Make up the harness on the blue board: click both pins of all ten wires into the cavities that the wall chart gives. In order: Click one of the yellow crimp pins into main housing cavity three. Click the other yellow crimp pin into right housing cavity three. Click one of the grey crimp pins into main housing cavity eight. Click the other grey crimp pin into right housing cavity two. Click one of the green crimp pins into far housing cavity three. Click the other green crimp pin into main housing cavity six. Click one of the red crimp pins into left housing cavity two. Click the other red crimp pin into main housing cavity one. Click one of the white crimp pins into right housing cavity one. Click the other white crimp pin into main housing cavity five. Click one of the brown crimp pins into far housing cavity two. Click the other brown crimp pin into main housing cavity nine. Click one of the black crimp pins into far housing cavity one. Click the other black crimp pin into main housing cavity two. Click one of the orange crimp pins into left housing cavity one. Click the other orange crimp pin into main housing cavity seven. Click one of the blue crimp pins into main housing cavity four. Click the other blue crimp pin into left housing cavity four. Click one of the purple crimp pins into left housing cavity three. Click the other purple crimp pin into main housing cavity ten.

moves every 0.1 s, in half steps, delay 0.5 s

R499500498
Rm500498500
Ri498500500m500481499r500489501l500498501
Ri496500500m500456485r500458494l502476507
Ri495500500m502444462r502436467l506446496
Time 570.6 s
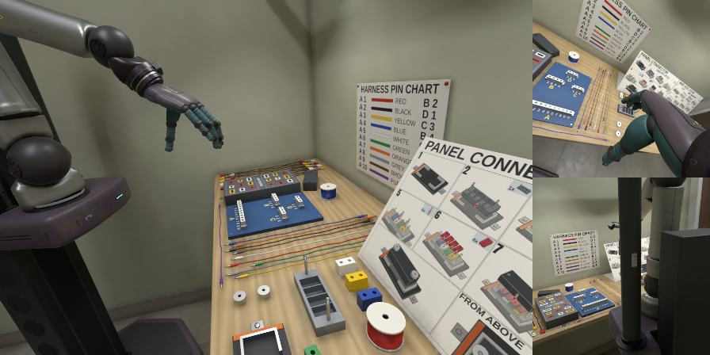C521 R456525386500600500600500492096t515488623i521606624m504606625r487607622l472604602e348439397

Rm502458456r503448447l507438468
Ri498500500m502481468r502475456l504461454
Rl502488462
Rm500499494l500500484
Rm500500495r500501495l501500495
hold
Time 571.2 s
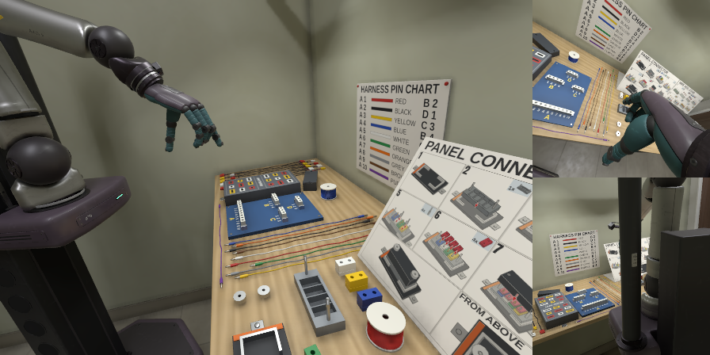C521 R456525386500600500600500492076t515488623i517605624m505553600r488551604l476564606e348439397

R498498501 B500499501
R496498502l500501499 B501497502
R496498502500502500500 B501496503
R496500502 B502495504
R495500503500504500500 B502494505
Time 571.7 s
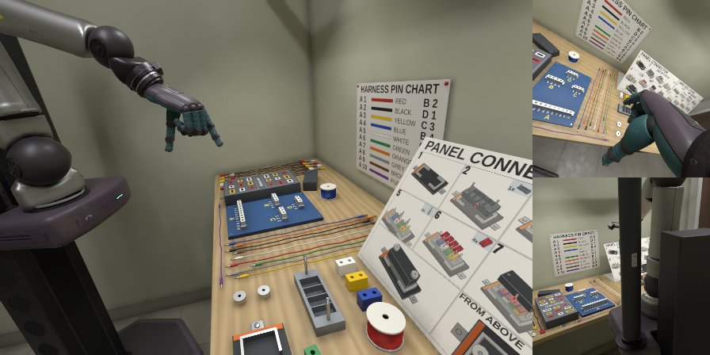C521 R456525386500600500600500492072t515488623i516605624m506543575r490540568l479538561e348439397

R494500505 B502492506
R494500505500504500500 B502491507
R493498508 B503491508
R493500508500504500500 B503490509
R492500511500504500500 B503489510
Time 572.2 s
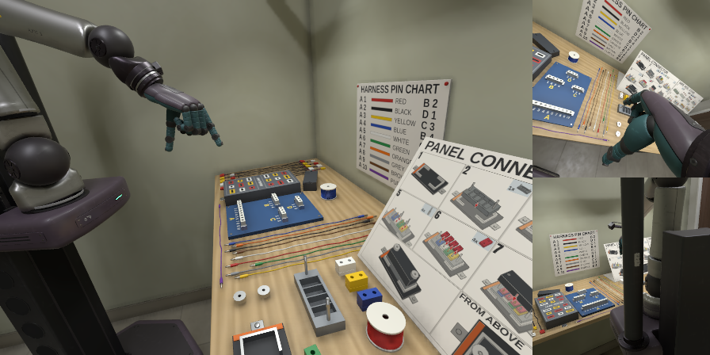C521 R456525386500600500600500492072t515488623i516605624m506544574r490540566l479539560e348439396

R491500509500506500500 B504487510
R490498511500506500500 B504486511
R492500511500506500500 B504486511
R490500511500506500500 B504486512
R488500512500506500500 B505485512
